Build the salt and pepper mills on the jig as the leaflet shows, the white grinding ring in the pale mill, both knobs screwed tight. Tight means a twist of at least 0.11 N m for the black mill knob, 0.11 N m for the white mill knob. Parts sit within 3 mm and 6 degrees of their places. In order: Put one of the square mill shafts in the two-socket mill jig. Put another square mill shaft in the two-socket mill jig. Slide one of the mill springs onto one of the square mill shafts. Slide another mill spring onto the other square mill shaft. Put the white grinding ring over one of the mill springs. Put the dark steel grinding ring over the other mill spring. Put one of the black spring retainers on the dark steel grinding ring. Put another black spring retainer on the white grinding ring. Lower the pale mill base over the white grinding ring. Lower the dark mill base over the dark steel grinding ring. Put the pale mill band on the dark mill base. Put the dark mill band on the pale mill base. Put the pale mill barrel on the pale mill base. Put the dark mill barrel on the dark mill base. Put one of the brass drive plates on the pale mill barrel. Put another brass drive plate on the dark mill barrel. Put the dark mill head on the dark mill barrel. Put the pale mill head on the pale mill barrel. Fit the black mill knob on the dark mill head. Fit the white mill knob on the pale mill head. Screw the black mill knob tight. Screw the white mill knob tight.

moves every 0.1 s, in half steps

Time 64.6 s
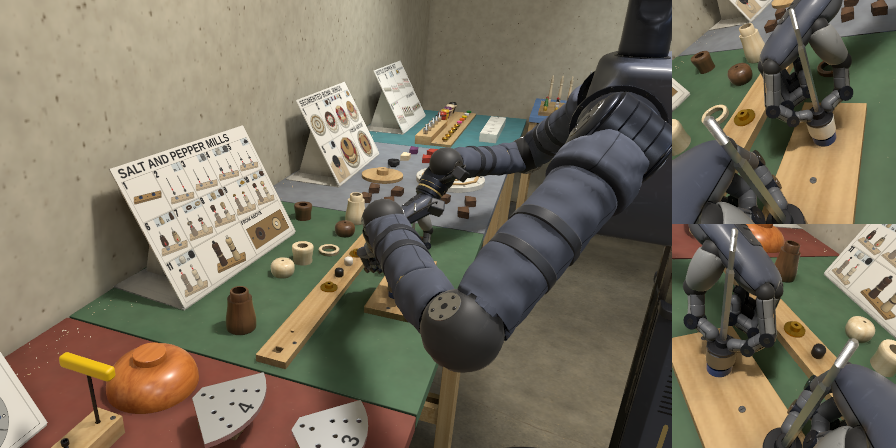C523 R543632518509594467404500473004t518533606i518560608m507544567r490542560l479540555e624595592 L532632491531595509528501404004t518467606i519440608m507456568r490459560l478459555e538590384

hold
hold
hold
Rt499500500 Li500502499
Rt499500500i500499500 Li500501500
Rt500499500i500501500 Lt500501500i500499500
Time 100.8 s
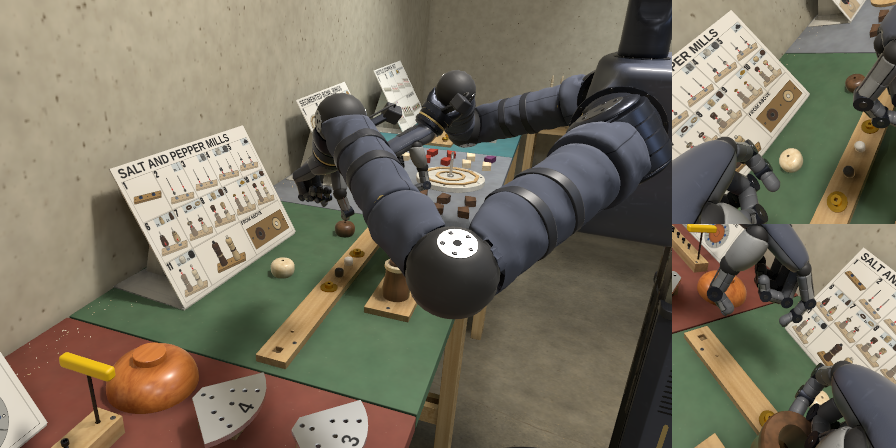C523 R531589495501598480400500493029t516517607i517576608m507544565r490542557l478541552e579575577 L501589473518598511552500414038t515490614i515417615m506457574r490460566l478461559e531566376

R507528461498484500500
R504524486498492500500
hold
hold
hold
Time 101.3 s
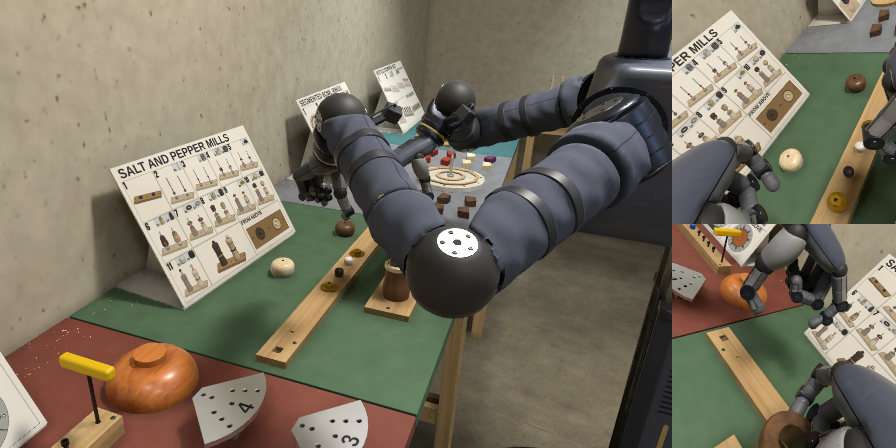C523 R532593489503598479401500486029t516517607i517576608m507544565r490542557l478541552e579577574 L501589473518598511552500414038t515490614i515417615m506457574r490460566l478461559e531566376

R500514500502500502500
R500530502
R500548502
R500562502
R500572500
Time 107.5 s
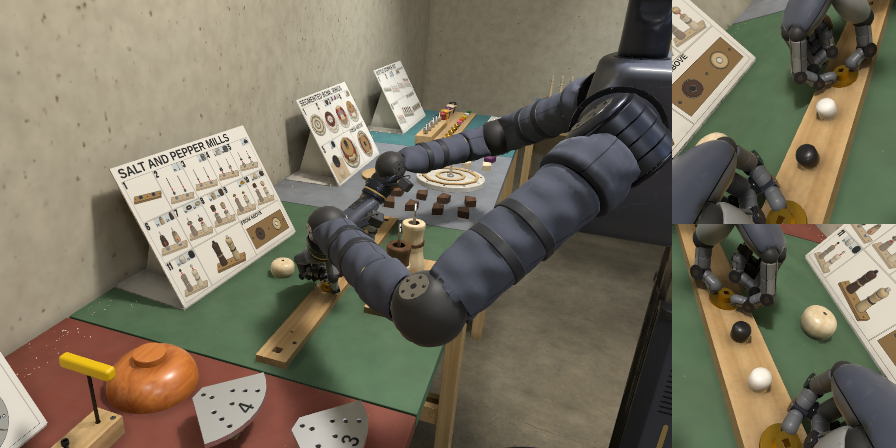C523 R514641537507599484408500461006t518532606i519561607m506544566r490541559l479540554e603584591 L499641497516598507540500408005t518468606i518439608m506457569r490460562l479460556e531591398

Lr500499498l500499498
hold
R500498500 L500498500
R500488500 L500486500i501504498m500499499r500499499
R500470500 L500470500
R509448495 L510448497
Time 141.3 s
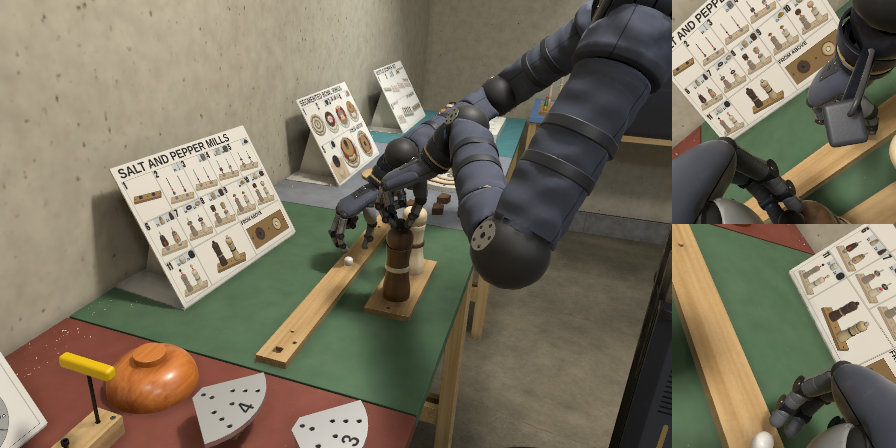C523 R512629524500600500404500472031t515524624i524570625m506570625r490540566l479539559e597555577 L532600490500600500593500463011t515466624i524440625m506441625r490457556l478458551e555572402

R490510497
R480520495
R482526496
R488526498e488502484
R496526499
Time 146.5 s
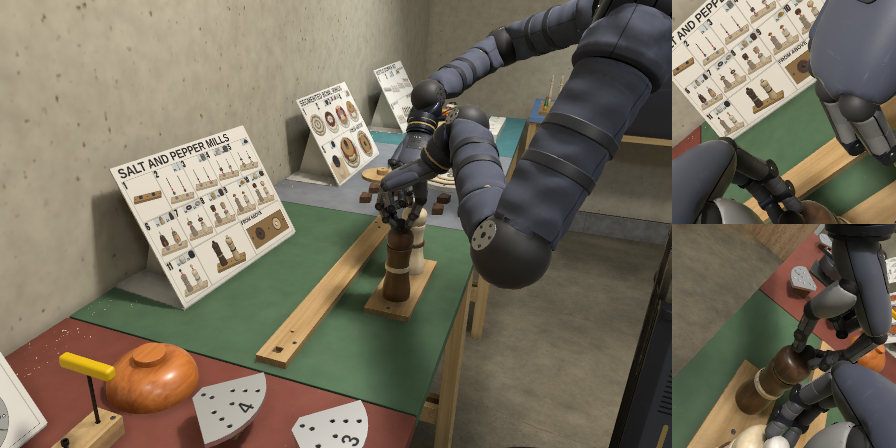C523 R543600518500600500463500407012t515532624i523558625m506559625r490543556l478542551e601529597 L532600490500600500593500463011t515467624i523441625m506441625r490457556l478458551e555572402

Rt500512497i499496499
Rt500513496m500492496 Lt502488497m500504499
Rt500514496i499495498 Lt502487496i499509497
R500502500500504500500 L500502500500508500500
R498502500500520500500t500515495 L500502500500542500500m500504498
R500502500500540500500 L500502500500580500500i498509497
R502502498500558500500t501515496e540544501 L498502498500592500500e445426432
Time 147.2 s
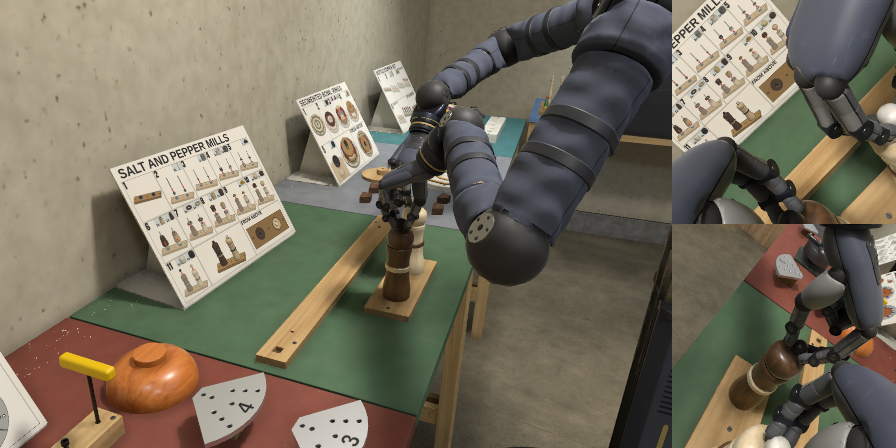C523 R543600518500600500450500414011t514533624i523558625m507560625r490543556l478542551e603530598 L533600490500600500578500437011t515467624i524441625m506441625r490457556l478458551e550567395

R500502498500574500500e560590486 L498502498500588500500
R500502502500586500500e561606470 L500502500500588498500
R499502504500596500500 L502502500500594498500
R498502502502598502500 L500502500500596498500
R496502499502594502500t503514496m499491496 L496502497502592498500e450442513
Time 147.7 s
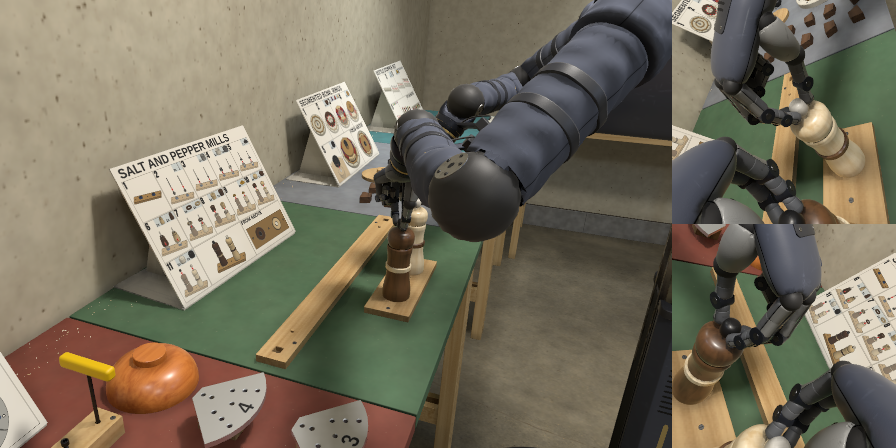C523 R543600518500600500403500475011t513533625i523558625m507559625r490543556l478542551e615553590 L533600490499600499504499400011t515467624i524441625m506441624r490457556l478458551e536548387

R498502500500594500500 L496502497502592498500
R500502500500596500500 L496502499500594498500
R500502500502592500500 L500502502500590498500
R500502500502558500500e477532442 L500500502500560498500
R500502500502522500500
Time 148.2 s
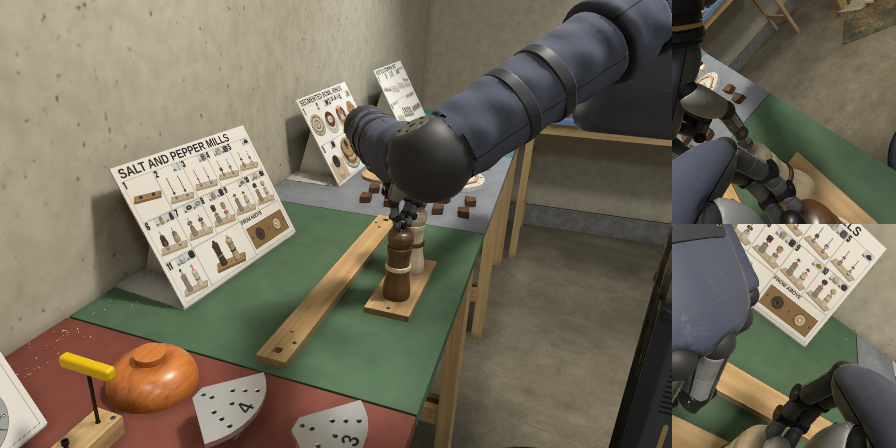C523 R543600518500600499413500549011t514533625i523558625m506559625r490543556l478542551e611568571 L532600490500600500434500425011t515467624i524441625m506441624r490457556l478458551e526542397

L500502500500504500500
Rt504514496
hold
hold
R498500502500498498500t502511497i500496499m500494498 L498500502500498500500t501490497i498507497m500502499
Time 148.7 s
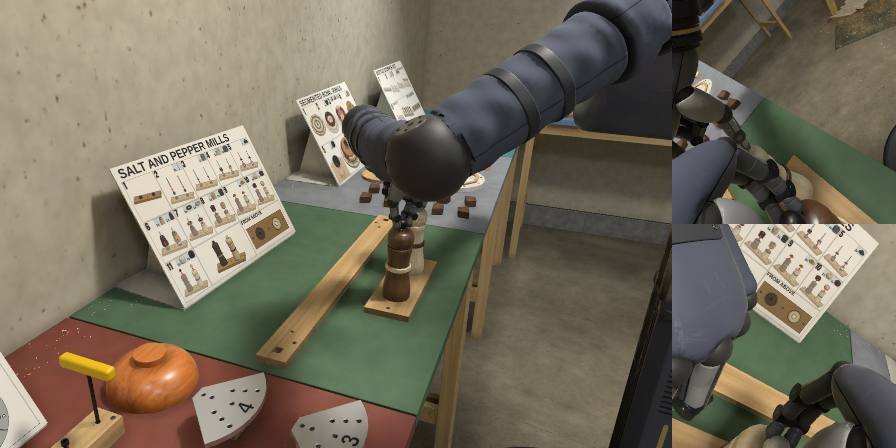C523 R543600518499600500414500551011t515533625i523558625m506559624r490543556l478542551e611568571 L532600490500600500433500426011t515467624i524441625m506441624r490457556l478458551e526542397

R498500500500496498500t500504499i500499500m500498499 L498500502500496500500t500497499i499502499m500501500
R500500500500494500500t499499500i500501500m500501500 L500500502500494500500t500501500i500499500m500499500
R500500500500488502500t500498500i499502500m500502500 L500500500500488500500t500502500i500498500m500498500
R500502502500456500500t500497500i499503500m500503500 L500500500500456500500t500503500i500497500m500497500
R500500500500422500500t500496500i500504500m500504500 L500500500500422500500t501504500i500496500m500496500
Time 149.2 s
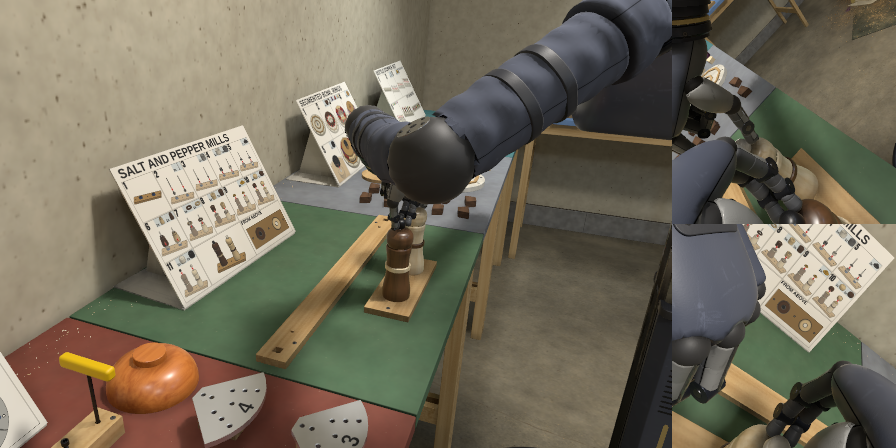C523 R543600518500600500406500535017t515530625i523561625m506561625r490543556l478542551e612566575 L532600490500600500446500416016t514469624i524438625m506439625r490457556l478458551e528542394

R502498500500406500500t500494499i500506500m500506500r500498504l500498504e521434584 L504500503500404500500t501505500i500494500m500494500r500502504l501502503e551538450
R502498500498400500500t500496499r500499504l500499503 L504498503502398500500l500501503e579578466
R500498500498396500500t500499499r500498507l501498506 L502498500500396500500t500502500r500502507l501502505e583586483
R500500500498396500500t500501500i500502500l501500503 L498500500500396502500r500500504l500501503
R500498502498406500500r500500503l500500503 L496500501500402502500r500500502
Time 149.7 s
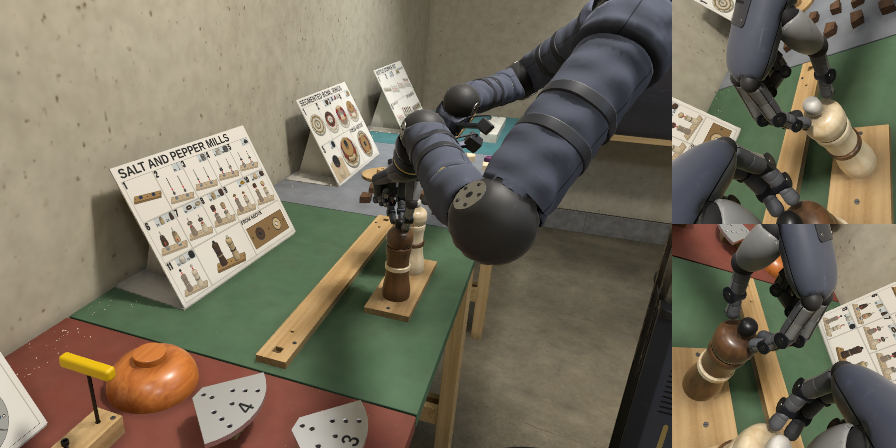C523 R543600518501600502416501446027t515526624i523567625m506567625r490540563l478540556e613547594 L533600490501600500535499406027t515474624i524432625m506433625r490459562l479460556e545558388

R498498502496416499500r500500502l500500502e462428525 L498500502500412502500r500500502l500500502
R498498502498420500500r500500502 L500500500500416502500r500501503
R498498502498420500500 L500500500500416502500r500500502
R498498500498418500500r500500501l501500501 L500500500498416502500r500500502l500500502
R498498498498434500500 L502498500498434502500
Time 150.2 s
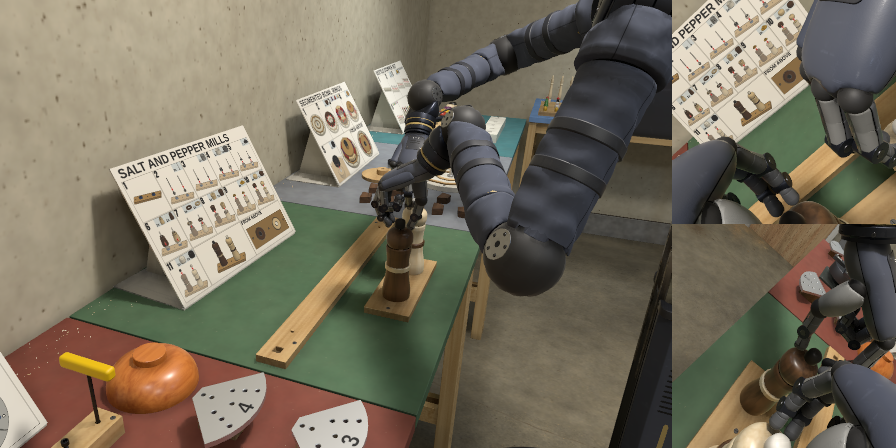C523 R543600519500600501476501403027t515526624i523568625m506567625r490540565l478540559e602534595 L532600490500600501592500460027t515474624i524432625m506433625r490460565l478460558e560575402

R500498498498468500500 L502498500498468500500
R500498500498492500500 L500502500498492500500l501501501
hold
hold
Rt500504500i500496500m501496500 Lt500495500i500504500m500504500
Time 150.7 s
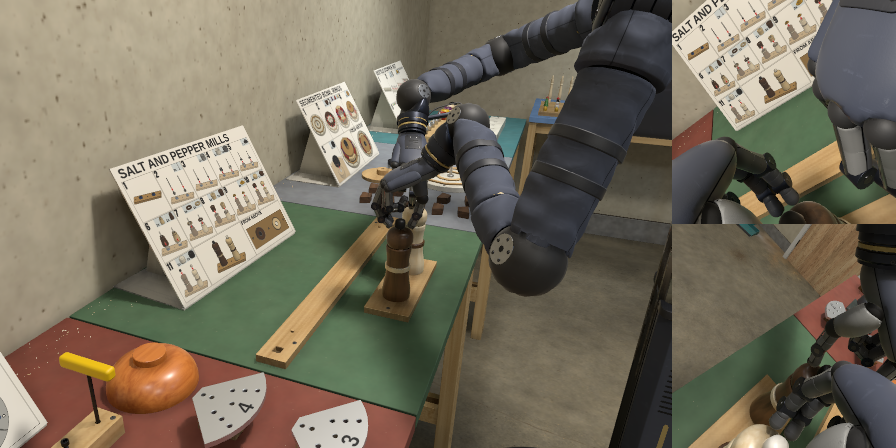C523 R543600518500600500491500400027t515526624i523568625m506567625r490540566l479540559e600535594 L532600490500600500596500474027t515474624i524432625m506433625r490460566l479461560e562578407

hold
Rt500504500i500496500m500496500 Li500504500
Rt500504500i500496500m500496500 Lt500496500i500504500m500504500
Ri500496500m500496500 Li500504500
Rt500503500i500496500m500496500 Lt500496500i500504500m500504500
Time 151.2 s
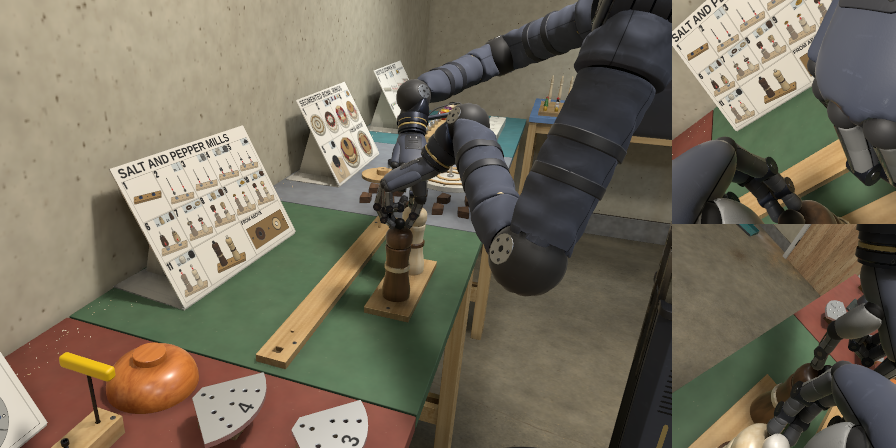C523 R543600518500600500491500400016t515531624i523562625m506562625r490540566l479540559e600535594 L532600490500600500596500474016t515469624i524438625m506438625r490460566l479461560e562578407

Rt500499500i500501500m500495500 Lt499500500i500501500m500499500
Rt500502500i500499500m500499500 Lt500494498i499502499m500501499r500500499l500500499
Rt501508498i500497499m500498499r500500499l500500499 Lt501489496i499504498m500504498r500500497l500500497
Rt501512497i500495499m499498498r500500497l500500497 Lt502485496i499506498m500506498l501500497
R500502500502518500500t501509497i499496499 L500500500500522500500t501487496i499507498r500500497
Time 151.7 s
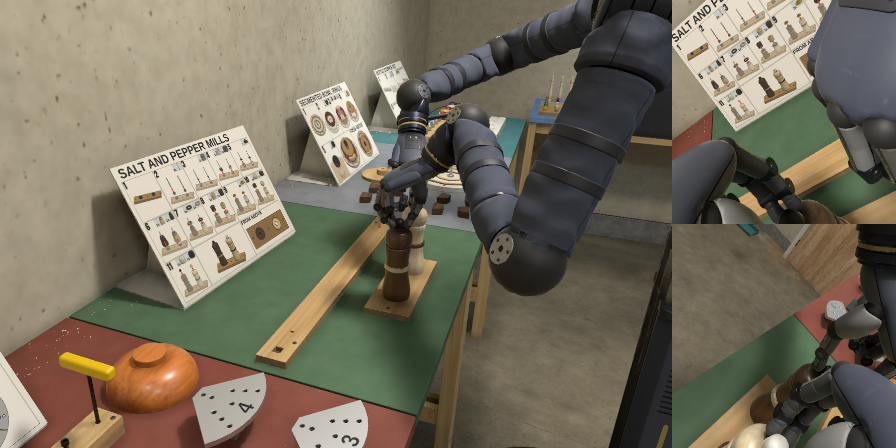C523 R543600518500600500491500400013t515532624i524561625m507560625r490540565l479540559e600535594 L532600490500600500596500474013t515467624i524439625m506439625r490460564l479461558e562578407

R500502500502554500500t501509497m500496498r500500497l501500498 L500500500500558500500m500506498r500500497l501499497
R502500498500578500500i499495498r500500497l501501498e552528515 L500500498500584500500r500500497e444444422
R503500496500584500500t501510497i499494498l501501498e569570497 L500498498500590500500r500500497l500500498
R500500498500586500500t502511497i499494498m499495498r500500497l500500498e572596475 L500498498500590498500r500500497l500500498
R498500502500594502500t502513496i499494498m499494498l500500498e562596460 L502500500500594498500
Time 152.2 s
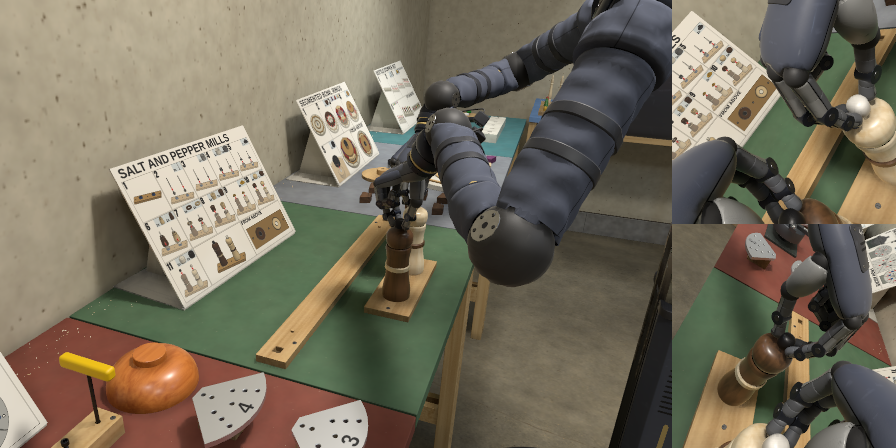C523 R543600518501600500432501427012t514533624i523561625m506559625r490540560l479540554e613546594 L532600490500600499556499417012t516466624i524439625m506440625r490460559l479461554e549564391

R498500502500602502500r500501497l500500498 L500500500502600498500
R498500500502602502500i499493498l500501498 L500500500502600498500r499499498l500499498
R498500500502598500500r500501498 L498500500502598498500
R498500500502598500500 L498500500500596498500
R500500500502602500500 L498500500500600498500r500498499l500499499
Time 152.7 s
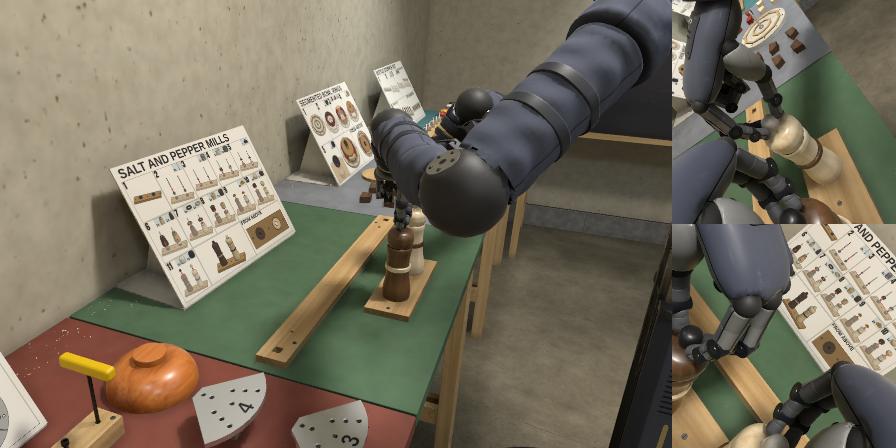C523 R543600518500600499401500510012t514533624i524561625m506559625r490541557l478541552e619567577 L532600490499600499469499405012t516466624i524439625m506440625r490459557l479459552e534549390

R502500498502592500500r500501499l500501499e474550408 L500498502500592498500
R502500498502552500500 L500498502500554498500
R500500498502516498500
R502500500 Lt500491497i499506498m500503498
Lt500493498m500502499
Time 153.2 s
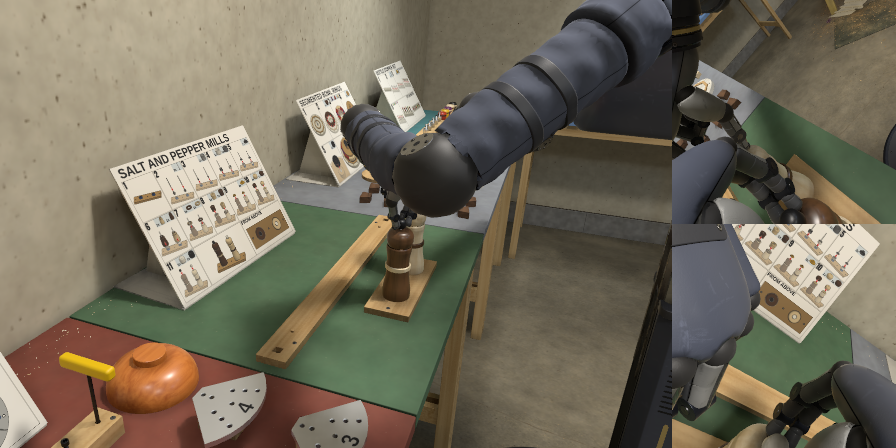C523 R543600518500600500414500550012t514533624i524561625m506559625r490542556l478542551e616574565 L532600490500600500433500426012t516466624i524438625m506440625r490458556l478459551e529547398

R500500500500500500500
Rt503512497i499494498m500495498r500501500 Lt500493498i499505499
Rt501505499i500497499m500498499 L500500500500498500500t500497499i500502499m500501499
R500500500500496500500t500499500i500501500m500501500r500499500 L502500498500496500500t500501500i500499500m500499500
R500500500500494500500t500498500i500502500m500502500r500499500 L502500498500496500500t500501500i500498500m500498500
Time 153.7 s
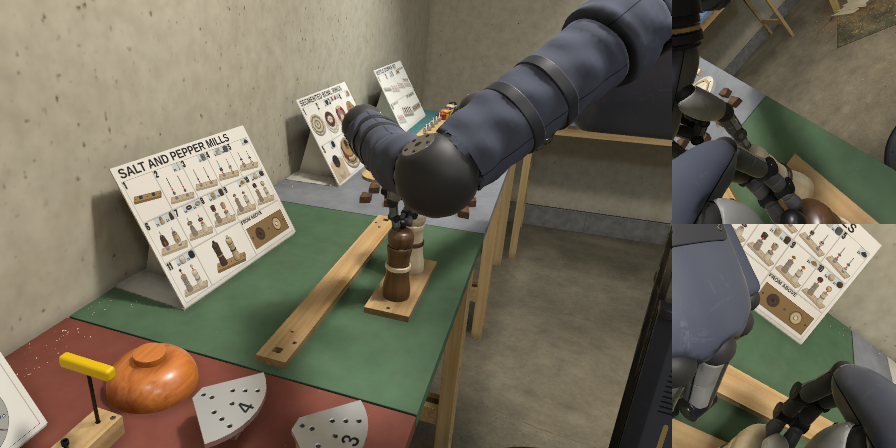C523 R543600518500600500413500549014t514532624i524562625m506560625r490542556l478542551e616573566 L532600490500600500434500425015t516468624i524438625m506439624r490458556l478459551e529547398

R502500500500494500500t500497500i500503500m500503500 L500500500500494500500t500502500i500497500m500497500
R500500500500468500500t500497500i500504500m500504500 L498500500500466500500t500504500i500496500m500496500
R500500500500430500500t500496500i500505500m500506500r500499502l500499501 L500500500500430500500t500505500i500496500m500496500r500502502l500501502
R502500500500406500500t500496500m500505500r500499506l501498505 L504500501500406500500m500496501r500501504l500502505e547528448
R504500501500396500500t501498500r500499505l500498504 L504498503502396500500l500501504e582570463
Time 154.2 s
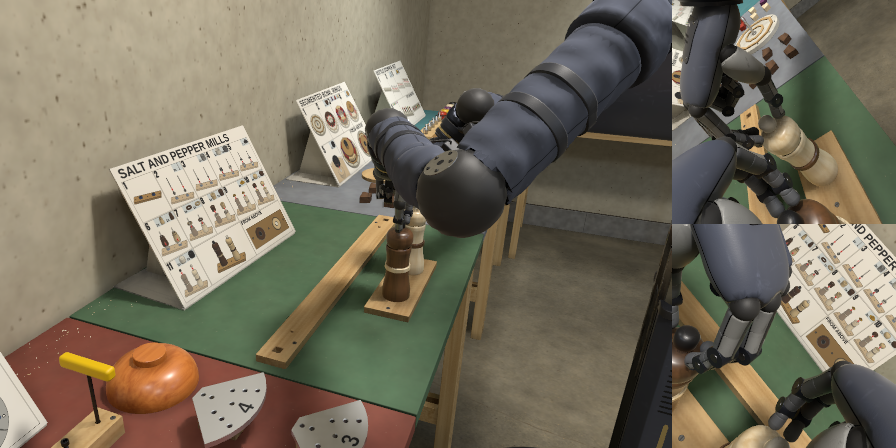C523 R543600518500600501400500497026t514526624i524567625m506567625r491541560l478540554e619567578 L532600490500600499483499401025t515473624i524433625m506433625r490459559l478460554e535550390

R502498500498392500500l501498504 L502498500502392502500t500501500r500501506e597586485
R500498502498392500500m500501500r500500502l501498503 L498500500500390502500l501500502
R500500502498398500500l501499503 L496500499500394502500r500501505
R498500502498406500500r500500502e455426536 L498500500500402502500r500500502l500500502
R498498502498410500500r500500502 L500500500500406502500r500500502l500500502
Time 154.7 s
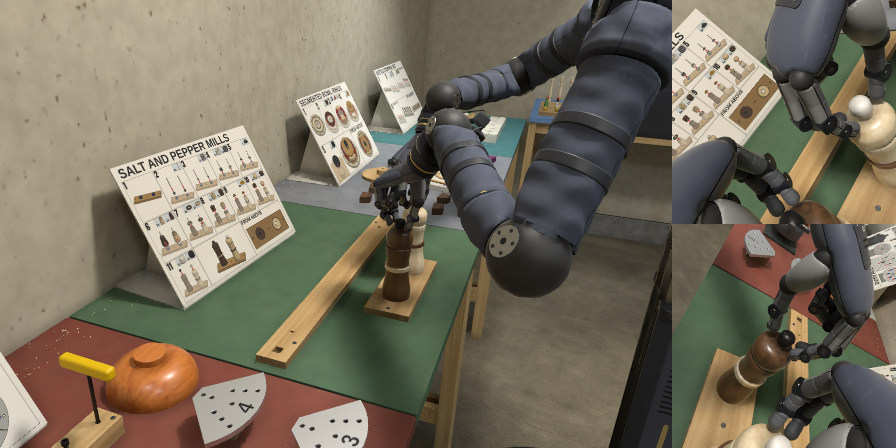C523 R543600518500600501437501422027t515526624i524568625m506568625r491541563l479538558e613546594 L532600490500600500565500424026t515474624i524432625m506433625r490460565l479460557e557570393

R498498502498412500500l500500501 L500500500500408500500
R500498500496414499500r499500502 L500500500498412500500
R500498498496442499500l500500501 L502500500498442502500l500500501
Rr500500501 L502500500498478502500
hold
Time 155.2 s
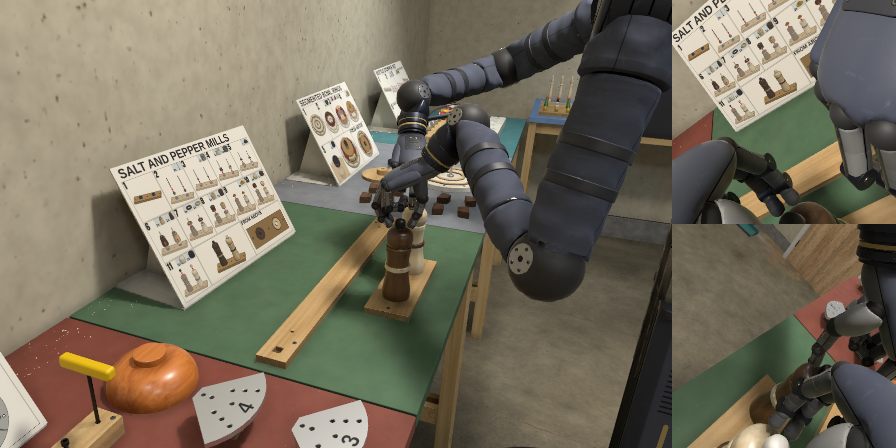C523 R543600518500600499491499400027t515526624i524568625m506568625r490540566l479538559e603541592 L532600490500600501597500474026t515474624i524432625m506433625r490460566l478460559e569581408

Ll501501501
Rt500503500i500497500m500497500 Lt500497500i500503500m500503500
Rt500504500i500496500m500496500 Lt500496500i500505500m500505500
Rt500504500i500496500m500496500 Lt500496500m500505500
Rt500504500i500495500m500496500 Lt500496500i500505500m500505500
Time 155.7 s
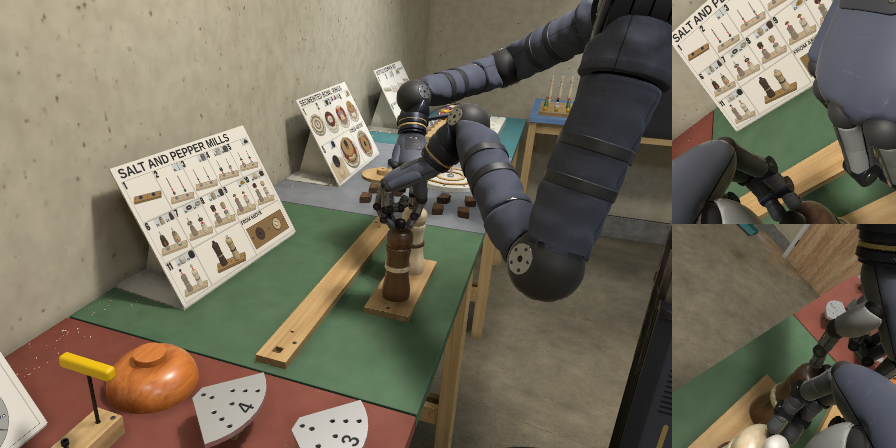C523 R543600518500600499491499400019t515530624i524564625m506564625r490540566l479538559e603541592 L532600490500600500596500474018t515470624i524437625m506438625r490460567l479461560e569581409

Rt500503500i500495500m500496500 Lt500497500i500505500m500505500
Rt500504500i500495500m500496500 Lt500497500i500505500m500505500
R500500500500504500500t500499500i500499500m500496500 L500500500500504500500t500501500i500501500m500506500
R500500502502536500500m500495500 L500500502500540500500t500495499i499502499m500502499r500500499l500500499
R502502500502576498500t500505498i499497499m500499499e553526511 L500502500500584500500t501489497i499504499m500503498r500500497l500500498
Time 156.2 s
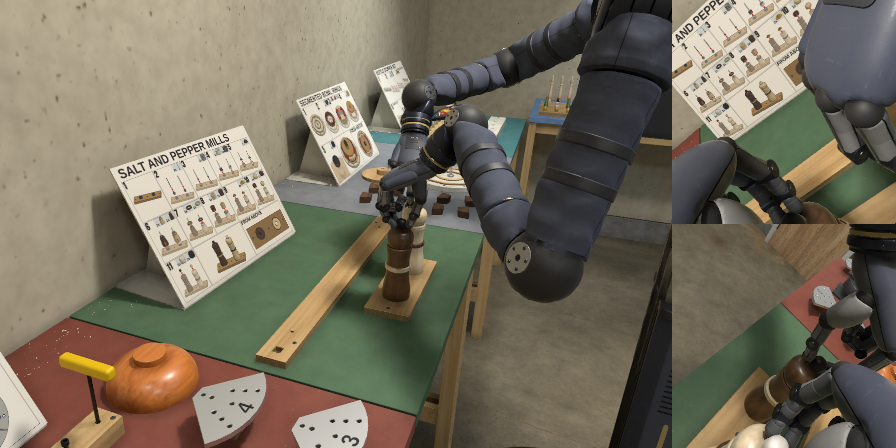C523 R543600519500600501472501404014t515530624i524560626m506558625r490540566l479538559e604541593 L532600491500600500589500454013t516469625i524441625m506442626r490460566l479461559e567579406

R503500496500596500500t501512497i499494499m500499499r500500498l500501498e578570490 L500500498500604500500t500484495i499506498m500504497l501500497
R501498496500602502500t502517496i499492498m500497498r500500497l501500497e586604459 L503500496500606498500r500500497
R500500500500606502500t503515496m500495498l501500497e572602441 L500500498500606498500t500486496i498508497m499507497r500500497l501500497
R500500502500610500500i498490497m500494497r500500497l501501497 L500500500500608498500r500500497
R498500502502608500500r500500497l501500497 L498500500502608498500r500500497l500500498
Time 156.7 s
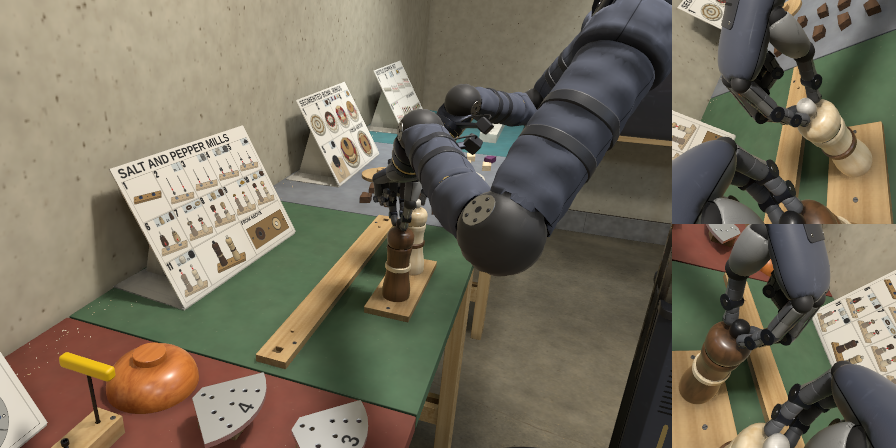C523 R543600518501600499409500459011t514534624i525560626m506559625r490540562l479539556e623563583 L533600490499600498520499402011t516467624i524441625m506442625r490460562l480461555e546561389

R498500502502606502500r500500497l500500498 L498500500502606498500r500500497l500500498
R498500500502608500500r500500497l500500498 L498500498500606498500e448470539
R500500498502608500500 L500500500500606498500m500505498r500499498l500499498
R500498498502578500500t504514496r500501497l500501498 L500498502503576496500
R502500500502534498500 L500498500500534498500
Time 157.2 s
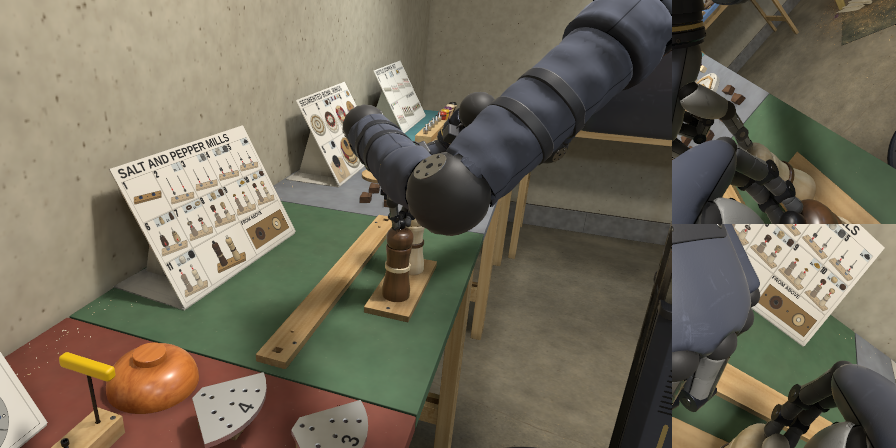C523 R543600518499600499412500548011t514534624i525560626m506559625r491541558l479540553e622579558 L532600490500600500436500424011t516467624i524441625m506442625r491460558l479460552e533553398

Lt500486496r499499499l500499499
Rt504511497i498491497m500496499r499501499l500501499
hold
Rr499501499 Lr500499499l500499499
Rt503510497i498492497l500501500 Lt500488496i499506498
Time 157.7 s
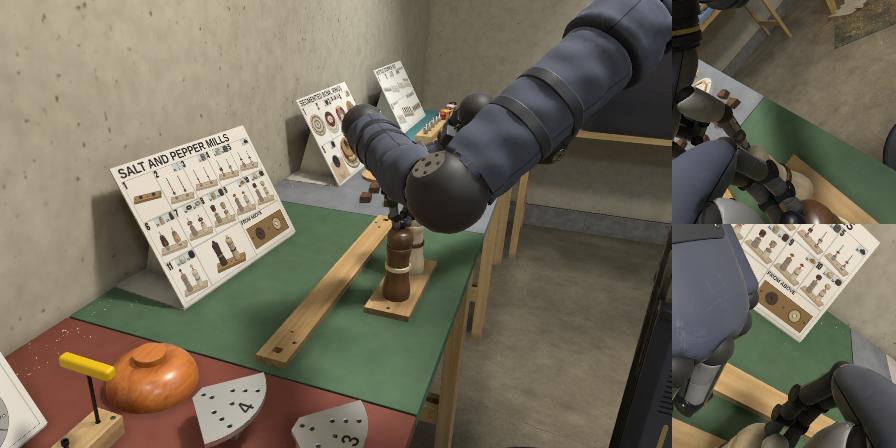C523 R543600518500600500414500550011t515533624i525560626m506559625r490542556l478541551e622579557 L532600490500600500433499426011t515467624i524441625m506442625r490459557l478459551e533553399

R498500500500498500500t501504499i499497499m500499499 Lt500495499i500503499m500502499
R500500500500496500500t500499500i500501500m500501500l500499500 L500500500500496500500t500501500i500499500m500499500r500501501l500501501
R500500500500496500500t500498500i500502500m500502500l500499500 L500500500500494500500t500502500i500498500m500498500
R500500500500492500500t500497500i500503500m500503500 L500500500500492500500t500503500i500497500m500497500
R500500500500464500500t500497500i500504500m500504500 L500500500500464500500t500504500i500496500m500496500
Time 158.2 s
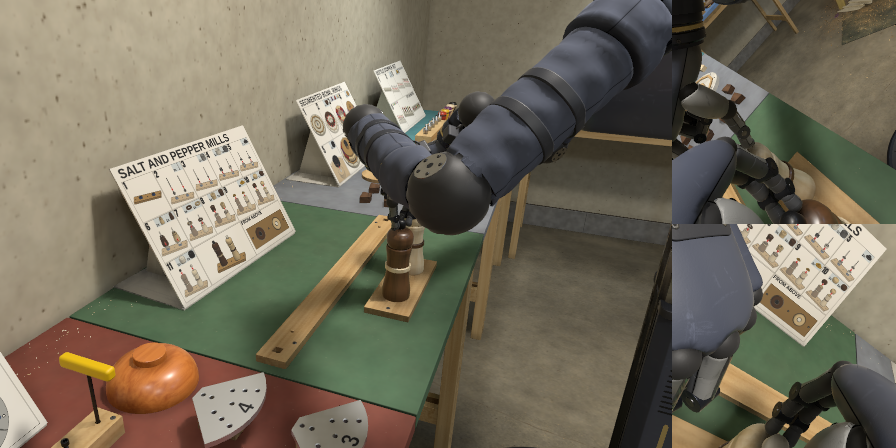C523 R543600518500600500410500544017t515530625i525563626m506561625r490542556l478541551e622578558 L532600490500600500438499421017t515470625i524438625m506439625r490459558l478459552e533553398

R500500500500428500500t500494500i500507500m500507500r500500502l501499503 L500502500500426500500t500505500i500494500m500492500r500500502l501501502
R502500500500406500500i499505499r501498506e513448601 L502500500500406500500l501501504
R504498501500400500500t500498500r500499505l501499506 L504498501502400500500r500499505l500501503e564540462
R502498502498396500500 L502500500502394500500m501499500r500500504l500500502e579562482
R500500502496394499500r500500502l500500504 L502502500500392500500r500500502l500500502
